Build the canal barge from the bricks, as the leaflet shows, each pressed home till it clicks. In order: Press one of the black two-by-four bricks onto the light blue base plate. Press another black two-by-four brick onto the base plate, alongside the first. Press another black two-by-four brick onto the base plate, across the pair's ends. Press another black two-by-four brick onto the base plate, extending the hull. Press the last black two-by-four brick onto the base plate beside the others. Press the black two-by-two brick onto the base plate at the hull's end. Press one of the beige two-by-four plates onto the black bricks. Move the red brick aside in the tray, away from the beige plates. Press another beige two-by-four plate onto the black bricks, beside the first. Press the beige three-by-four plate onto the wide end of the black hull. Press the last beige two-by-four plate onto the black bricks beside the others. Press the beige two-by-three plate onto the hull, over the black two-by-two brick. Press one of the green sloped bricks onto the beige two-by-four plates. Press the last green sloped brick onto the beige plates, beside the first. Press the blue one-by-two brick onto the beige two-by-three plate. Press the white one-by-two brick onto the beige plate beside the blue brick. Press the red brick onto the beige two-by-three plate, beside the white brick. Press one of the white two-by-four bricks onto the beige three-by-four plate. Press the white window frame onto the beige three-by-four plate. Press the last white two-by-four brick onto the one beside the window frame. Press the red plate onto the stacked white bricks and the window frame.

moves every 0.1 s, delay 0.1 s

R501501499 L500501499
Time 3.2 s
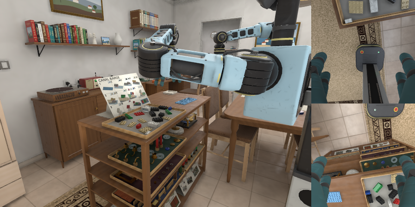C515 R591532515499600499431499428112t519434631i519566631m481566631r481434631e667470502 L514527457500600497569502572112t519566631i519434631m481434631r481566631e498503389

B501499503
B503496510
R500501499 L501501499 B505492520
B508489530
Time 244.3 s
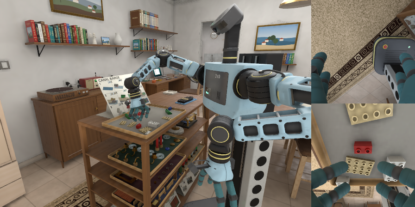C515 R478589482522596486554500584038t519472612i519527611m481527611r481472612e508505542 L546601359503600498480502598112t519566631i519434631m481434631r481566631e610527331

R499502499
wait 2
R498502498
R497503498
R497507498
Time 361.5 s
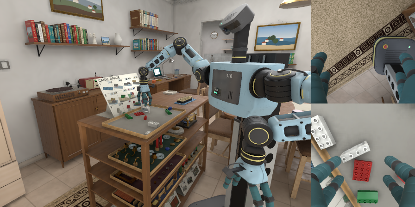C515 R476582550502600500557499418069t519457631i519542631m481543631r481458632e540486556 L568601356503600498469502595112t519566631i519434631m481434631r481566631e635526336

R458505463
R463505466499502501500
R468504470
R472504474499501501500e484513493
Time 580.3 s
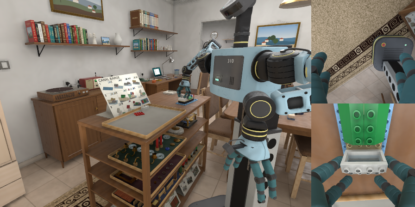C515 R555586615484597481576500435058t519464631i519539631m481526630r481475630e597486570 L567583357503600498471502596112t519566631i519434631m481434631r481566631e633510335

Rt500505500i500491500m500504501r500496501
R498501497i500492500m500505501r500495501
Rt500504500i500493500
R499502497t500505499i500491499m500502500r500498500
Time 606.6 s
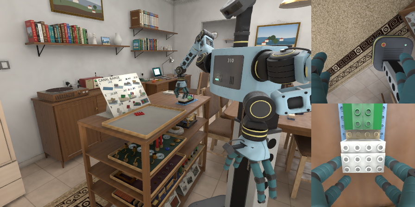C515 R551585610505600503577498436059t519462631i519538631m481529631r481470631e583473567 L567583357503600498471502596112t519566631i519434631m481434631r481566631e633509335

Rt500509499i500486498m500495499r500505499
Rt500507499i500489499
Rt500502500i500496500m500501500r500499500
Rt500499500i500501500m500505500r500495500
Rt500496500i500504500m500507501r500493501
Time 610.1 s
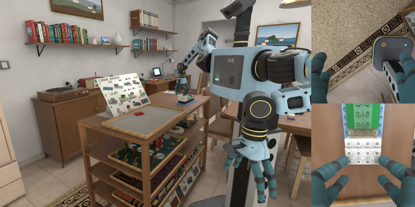C515 R551579610500600500577500436045t519470631i519531631m481533631r481467631e589471564 L567583357503600498471502596112t519566631i519434631m481434631r481566631e633509335

Rt500505500i500495500m500495500r500505500
Rt500505500i500495500m500495500r500506500
Rt500505500i500494500m500494500r500506500
Rt500505500i500494500m500494500r500506500
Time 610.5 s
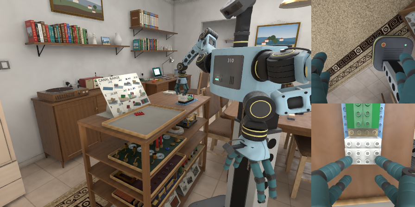C515 R551579610500600500577500436034t519476631i519526631m481527631r481472632e589471564 L567583357503600498471502596112t519566631i519434631m481434631r481566631e633509335

Rt500505500i500494500m500494500r500506500
Rt500505500i500494500m500494500r500506500
Rt500505500i500494500m500494500r500506500
Rt500505500i500494500m500494500r500506500
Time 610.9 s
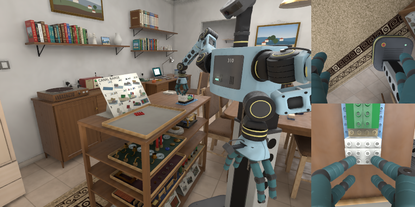C515 R551579610500600500577500436021t519482631i519519631m481521631r481479632e589471564 L567583357503600498471502596112t519566631i519434631m481434631r481566631e633509335

Rt500505500i500494500m500494500r500506500
Rt500505500i500494500m500494500r500506500
Rt500505500i500494500m500494500r500506500
Rt500505500i500494500m500494500r500506500
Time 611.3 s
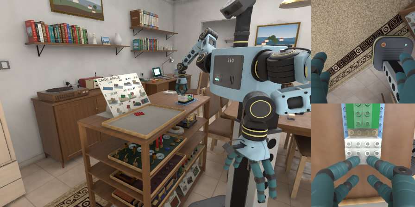C515 R551579610500600500577500436008t519488631i519512631m481514631r481486632e589471564 L567583357503600498471502596112t519566631i519434631m481434631r481566631e633509335

Rt500505500i500494500m500494500r500506500
Rt500505500i500494500m500494500r500506500
Rt500502500i500498500
Rt500507497i500490495m500490495r500510495
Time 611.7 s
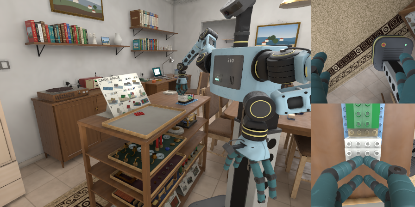C515 R551579610500600500577500436000t519493632i519507632m481507632r481492632e589471564 L567583357503600498471502596112t519566631i519434631m481434631r481566631e633509335

Rt500515492i500478487m500479488r500521488
Rt500522487i500468478m500469479r500531479
Rt500523486i500467476m500468477r500532477
Ri500467477m500469478r500531478
Rr500531478
Rt500521487
R499501498
R499504498
R499506498
R499508498
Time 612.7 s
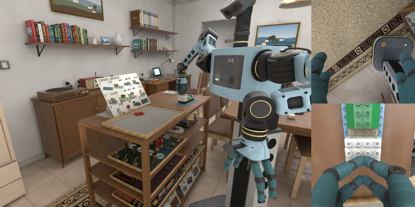C515 R551579610500600500577500436000t519496630i519505631m481505630r481495630e589471565 L567583357503600498471502596112t519566631i519434631m481434631r481566631e633509335

R499509498
R499511498
R498512498
R498512499
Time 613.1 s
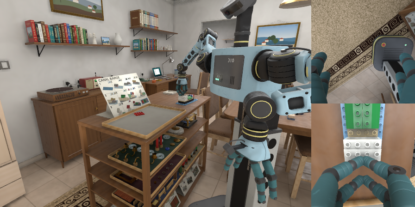C515 R552580609500600500577500436000t519495630i519505630m481505630r481495630e588472565 L567583356503600499471502596112t519566631i519434631m481434631r481566631e633509335

R497512499499500500500
R497513499
R498513499
R498513499
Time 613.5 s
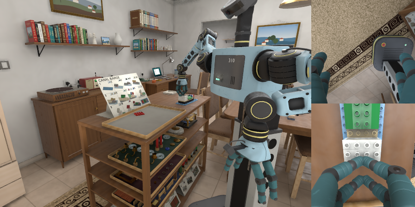C515 R552581609501600501576500435000t518495631i519504630m481505630r481495630e586472566 L567583356503600499471502596112t519566631i519434631m481434631r481566631e633509335

hold
R498514499i500469479
hold
hold
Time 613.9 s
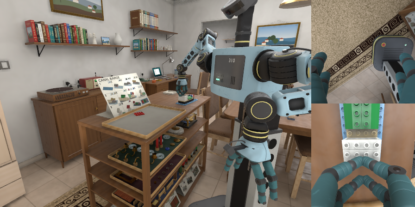C515 R552581609502600502576500435000t518495631i519504629m481505630r481495630e586472566 L567583356503600499471502596112t519566631i519434631m481434631r481566631e633510335

R498514500
hold
R498515500
hold
hold
R498514500
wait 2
R498506500499500501500
R497507499498500502500
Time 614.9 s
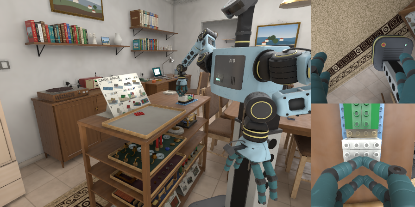C515 R552581609502600502576500435000t518495630i519504629m481505630r481495630e586472566 L567583356503600499471502596112t519566631i519434631m481434631r481566631e633510335

R496501498
R493494496
R485490489498501502500
R476487481
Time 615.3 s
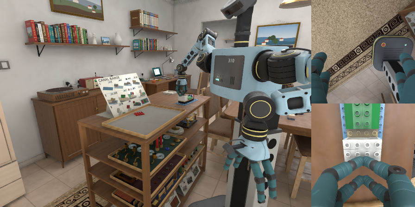C515 R551581610502600501576499435000t518495630i519505630m481505630r481495630e586471566 L567583357503600498471502596112t519566631i519434631m481434631r481566631e633510335

R467486472499503500500t500515491i500477485m500478485r500523485
R461489466500504500500t500503497i500493495m500494495r500507495
R455493463500505500500t500486500i500513500m500514500r500487500
R451497461499506500500t500493501i500507501m500507501r500493501
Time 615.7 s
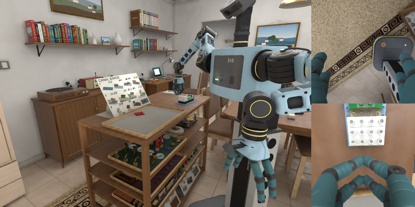C515 R543577603501600500575499433000t519495630i519505631m481505630r481495630e583468563 L567583357503600499471502596112t519566631i519434631m481434631r481566631e633509335

R448499459499507500500t500483501i500518501m500518501r500482501
R447500457499508500500t500494501i500508501m500508501r500492501e474501503
R447502457499508501500t500484500i500517500m500517500r500483500
R447504459500508501500t500496500i500506500m500505500r500495500
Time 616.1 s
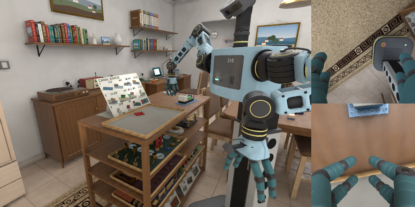C515 R527576591501600500570499428022t519480631i519519631m481519631r481481631e573465562 L567583357503600498471502596112t519566631i519434631m481434631r481566631e633509335

R447505461500508501500t500486500i500515500m500515500r500485500
R447505462500508501500t500496500i500505500m500505500r500495500
R448506462499508501500t500485500i500516500m500516500r500484500
R448507461499507500500t500496500i500505500m500505500r500495500
